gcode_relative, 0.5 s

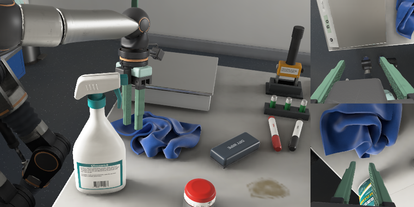R 517 -148 77, 5 -23 -97, 83 -53 17, 30. L 447 157 268, 0 0 -100, 0 -100 0, 80. Camera 725 -877 611, -18 83 -54, 97 23 3

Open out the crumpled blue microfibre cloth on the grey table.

T1 G91 G1 X0.7 Y-4.8 Z-41.4 A-0.1 B0.0 C0.2 S29.6
T2 G91 G1 X0.0 Y0.1 Z0.0
